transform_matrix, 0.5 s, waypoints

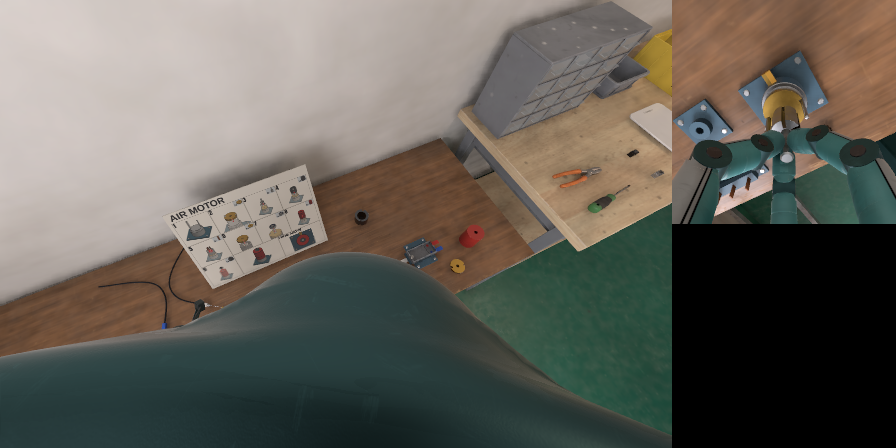R 75 349 129, -3 -1 -100, -48 -88 3, 4, tips 0 -8 152, 10 6 152, -9 5 152. Base. Camera 91 9 948, 44 6 -90, 14 -99 0
matrix: 0.876 -0.482 -0.028 0.075 -0.483 -0.876 -0.014 0.349 -0.017 0.026 -1.000 0.129; gripper: 0.004; thumb: 0.000 -0.008 0.152; index: 0.010 0.006 0.152; middle: -0.009 0.005 0.152
base: 0.000 0.000 0.000

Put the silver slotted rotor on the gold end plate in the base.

matrix: 0.876 -0.482 -0.027 0.075 -0.483 -0.876 -0.012 0.349 -0.018 0.024 -1.000 0.124; thumb: 0.000 0.007 0.143; index: -0.009 -0.005 0.139; middle: 0.011 -0.008 0.138
